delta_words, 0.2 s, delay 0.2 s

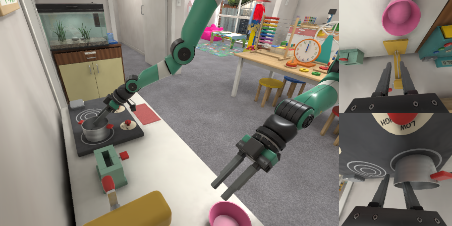R -321 472 692, -71 69 -9, 12 -1 -99, 34. L 125 376 270, -69 61 -39, 49 0 -87, 23. Base. Camera 540, 1 53 85, 100 -1 0

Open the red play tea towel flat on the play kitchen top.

R right 24 up 31 tipaway 0 L left 8 down 10 away 14 cw 2 tipright 1 B500500500
